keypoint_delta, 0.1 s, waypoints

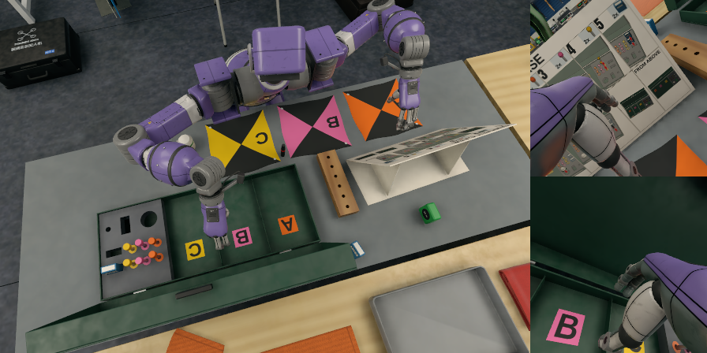R -140 871 181, 3 100 -1, 1 -1 -100, 66, tips 15 6 124, 24 87 125, 6 87 125, -10 40 66. L 439 871 589, 0 100 0, -16 0 99, 96, tips 15 12 123, 21 -106 124, 4 -106 125, -13 -107 122. Base. Camera 1022, -2 93 38, 100 2 0

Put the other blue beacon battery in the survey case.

R573500515481500506508502499t500500500i500499500m500500500r500500500 L500500499499500500501501501
